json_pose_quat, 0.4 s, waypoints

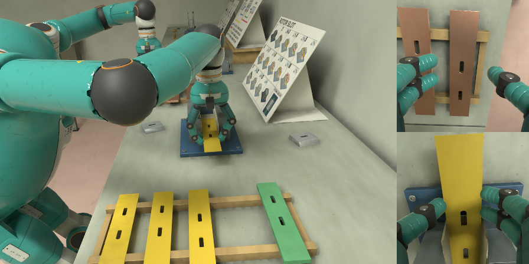R 502 -237 52, 0 1 -100, -97 23 0, 35, tips 0 -26 145, 12 26 146, -12 26 146. L 423 222 92, 0 0 -100, -97 23 0, 53, tips 0 35 146, 12 -34 147, -12 -34 147. Base. Camera 303 -913 401, 22 88 -43, 96 -26 -5
{"right": {"position": [0.502, -0.237, 0.052], "rotation": [0.004, -0.622, 0.783, 0.004], "gripper": 0.035, "thumb": [0.000, -0.026, 0.145], "index": [0.012, 0.026, 0.146], "middle": [-0.012, 0.026, 0.146]}, "left": {"position": [0.423, 0.222, 0.092], "rotation": [0.002, 0.622, -0.783, 0.001], "gripper": 0.053, "thumb": [0.000, 0.035, 0.146], "index": [0.012, -0.034, 0.147], "middle": [-0.012, -0.034, 0.147]}, "base": [0.000, 0.000, 0.000]}

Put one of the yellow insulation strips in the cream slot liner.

{"right": {"position": [0.503, -0.237, 0.043], "rotation": [0.003, -0.622, 0.783, 0.002], "gripper": 0.020, "thumb": [0.000, -0.012, 0.141], "index": [0.012, 0.014, 0.143], "middle": [-0.012, 0.014, 0.143]}, "left": {"thumb": [0.000, 0.036, 0.146]}}
